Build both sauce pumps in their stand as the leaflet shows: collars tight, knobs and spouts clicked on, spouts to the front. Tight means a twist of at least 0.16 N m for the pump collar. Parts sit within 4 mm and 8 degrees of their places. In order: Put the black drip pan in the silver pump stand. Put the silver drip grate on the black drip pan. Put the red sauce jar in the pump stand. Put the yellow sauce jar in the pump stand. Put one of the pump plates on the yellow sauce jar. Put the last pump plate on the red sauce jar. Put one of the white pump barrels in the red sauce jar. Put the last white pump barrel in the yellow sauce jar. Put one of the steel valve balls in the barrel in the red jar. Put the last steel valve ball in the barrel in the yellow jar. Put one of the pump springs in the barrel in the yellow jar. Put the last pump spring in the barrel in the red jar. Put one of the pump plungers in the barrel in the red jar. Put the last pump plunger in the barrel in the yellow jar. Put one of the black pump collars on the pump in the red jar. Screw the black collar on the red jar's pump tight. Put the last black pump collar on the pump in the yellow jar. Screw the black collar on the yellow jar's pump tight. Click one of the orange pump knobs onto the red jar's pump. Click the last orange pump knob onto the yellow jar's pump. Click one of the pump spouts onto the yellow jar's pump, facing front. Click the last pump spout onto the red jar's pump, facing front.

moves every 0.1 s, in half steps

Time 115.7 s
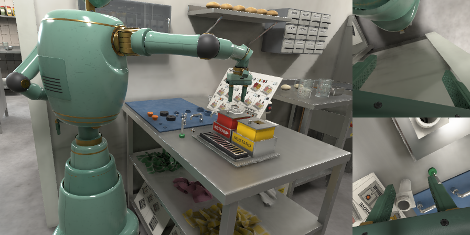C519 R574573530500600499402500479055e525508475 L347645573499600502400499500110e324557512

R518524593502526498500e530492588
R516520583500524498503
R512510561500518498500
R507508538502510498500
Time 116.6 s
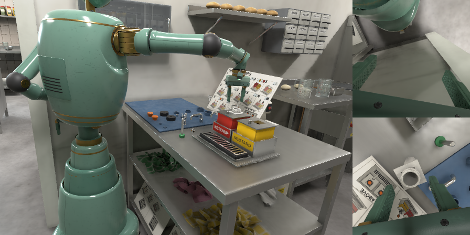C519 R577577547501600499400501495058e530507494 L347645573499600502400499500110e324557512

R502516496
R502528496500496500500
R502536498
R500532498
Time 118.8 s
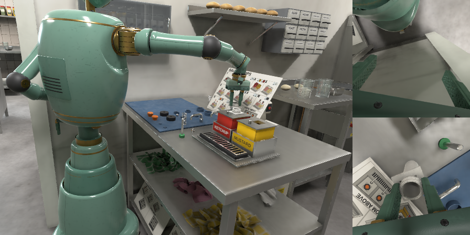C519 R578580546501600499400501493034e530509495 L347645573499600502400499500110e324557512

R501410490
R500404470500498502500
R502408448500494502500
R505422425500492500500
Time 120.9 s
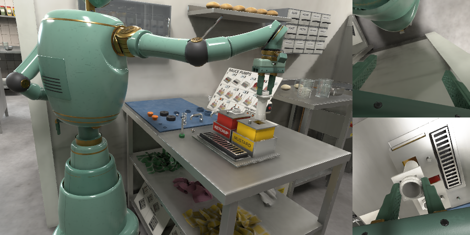C519 R584550473500600500405500469034e515512458 L347645573499600502400499500110e324557512

R498504500
R498512500500502498500
R498516500
R498516500
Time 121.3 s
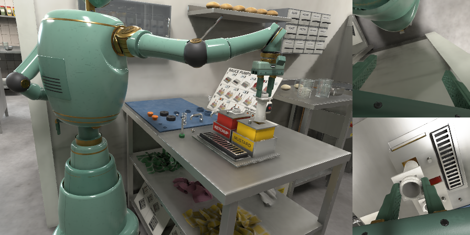C519 R584553473501600500405501470034e515513457 L347645573499600502400499500110e324557512

R498516500
R500512502
R500506500
hold
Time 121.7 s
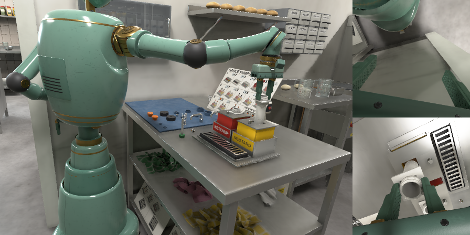C519 R584555473501600500405501470034e514514457 L347645573499600502400499500110e324557512

hold
hold
R498506502
R498518502
R500534500
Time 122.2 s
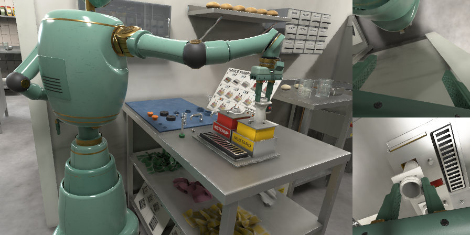C519 R584558473501600500405501470034e514514456 L347645573499600502400499500110e324557512

R500546498
R500556500e498516498
R500560502
R500554500
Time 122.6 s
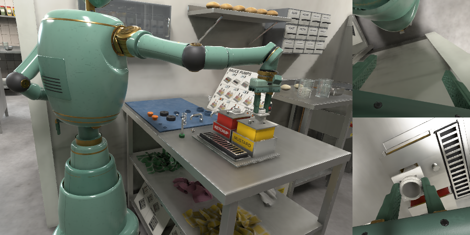C519 R584570473501600500405501470034e513517456 L347645573499600502400499500110e324557512

R498544498
R498530500
R498520500
R500514500
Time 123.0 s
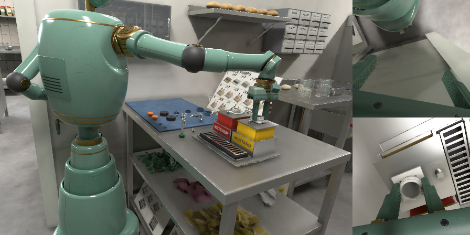C519 R584576473501600500405501470034e513517455 L347645573499600502400499500110e324557512

R500510500
R500506500
hold
hold
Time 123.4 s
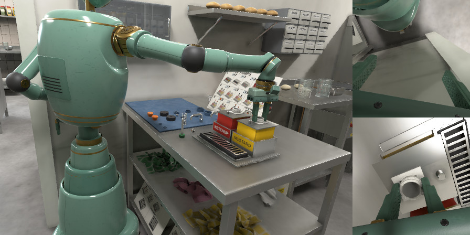C519 R584577473501600500405501470034e513517455 L347645573499600502400499500110e324557512

R498502500500500500514
R498502500500500500511
hold
R500498500
hold
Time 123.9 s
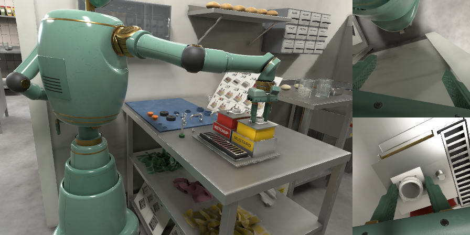C519 R584577473501600500405501470045e513518455 L347645573499600502400499500110e324557512

hold
R500486500
R498468502
R489446513
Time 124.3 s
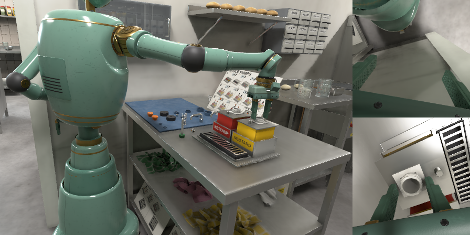C519 R584573473502600500405501470045e513517455 L347645573499600502400499500110e324557512

R478436528500500500503
R460458555e491506489
R441488578498498502496e483514485
R432504587
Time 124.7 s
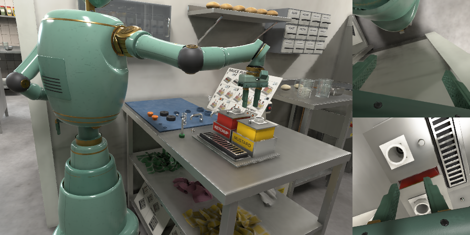C519 R574566486502600499405502469041e510518452 L347645573498600502400498500110e324557512

R428506587500500502500
R428510587
R428514587502500502497e502498502
R430518585e509498509
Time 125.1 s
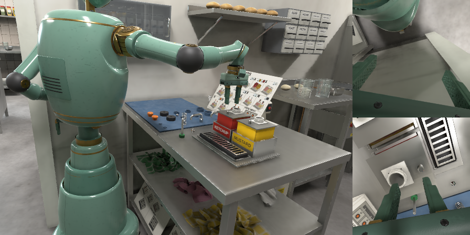C519 R560569503502600499405502469038e509517451 L347645573499600502400499500110e324557512

R431520583e513494513
R429522583e517488517
R430522585502500502497e524486526
R430526587502500502507e531482536
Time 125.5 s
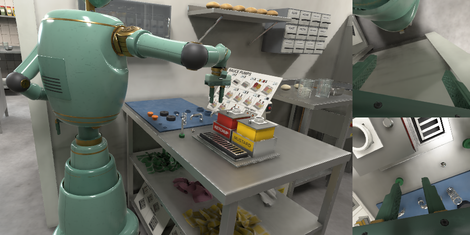C519 R547572518502600499405502469035e513515455 L347645573499600502400499500110e324557512

R430528587e535478544
R430530585e540476553
R431526583500500502497
R431532581
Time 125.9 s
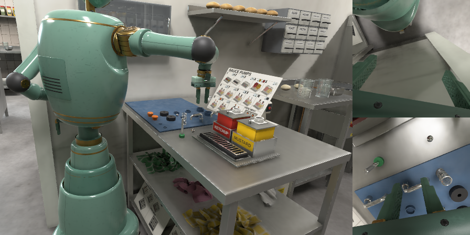C519 R532579538502600499405501469032e521510466 L347645573498600502400498500110e324557512

R431536581
R431540583502498502500
R433540583502498502496
R433542581502500502500
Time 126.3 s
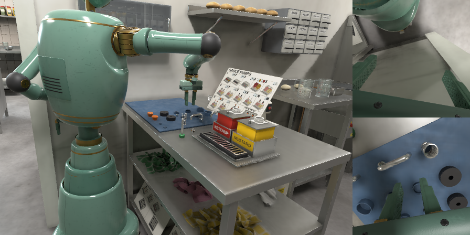C519 R518587555501600499405501468028e528507486 L347645573498600502400498500110e324557512

R433542577
R437542572
R442538566
R457528551
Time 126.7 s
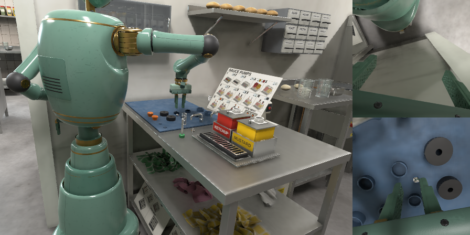C519 R506596569501600499405501469028e530508507 L347645573498600502400498500110e324557512

R472518532502500502503e495502548
R487510515e497498522
R496504504502500500495
hold
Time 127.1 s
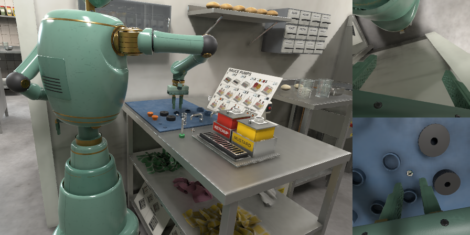C519 R503598572501600500405501469027e530508514 L347645573499600502400499500110e324557512

hold
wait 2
R500504500
R502512498
R504526494
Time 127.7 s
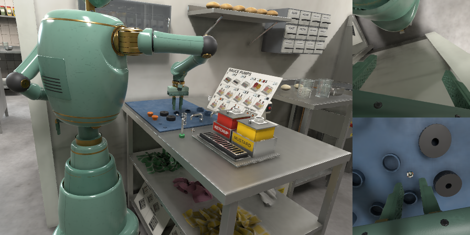C519 R503599572501600500405500469027e530509514 L347645573499600502400499500110e324557512

R504536494
R502538496
R502532500
R500524502
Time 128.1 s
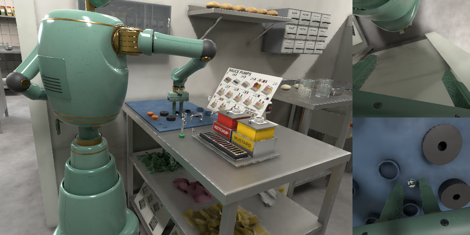C519 R504607571501600500405500469027e530513515 L347645573499600502400499500110e324557512

R498514500
R498506500
hold
R500500500
R500500500500500500473
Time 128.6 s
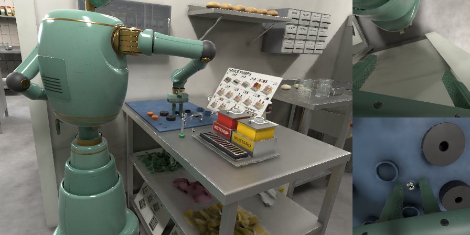C519 R504608571501600500405500469027e529514516 L347645573499600502400499500110e324557512

hold
hold
hold
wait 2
R500486498
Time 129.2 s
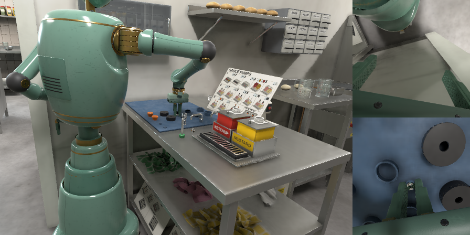C519 R504608571500600500405500469014e529514516 L347645573499600502400499500110e324557512

R502470494
R511452485500502500500
R522442472498508500500
R539446459498518500500
